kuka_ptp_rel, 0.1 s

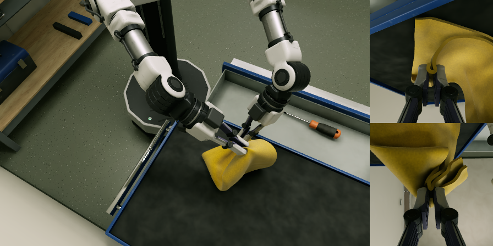R joints 109 -14 30 55 -40 -66, 850 55 1139, 53 63 -56, -77 64 0, 6. L joints 108 -3 38 34 -62 -83, 781 109 1025, 16 -49 -86, 95 31 0, 5. Torso joints 700. Camera 1087 -117 1766, -47 9 -88, 28 96 -5

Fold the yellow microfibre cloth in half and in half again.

R: PTP_REL {A1 -0.29, A2 0.22, A3 -0.48, A4 -0.25, A5 -0.23, A6 0.11}
R: GRIP(6.7)
L: PTP_REL {A1 0.47, A2 0.11, A3 0.09, A4 1.37, A5 -0.12, A6 -0.25}
L: GRIP(3.9)
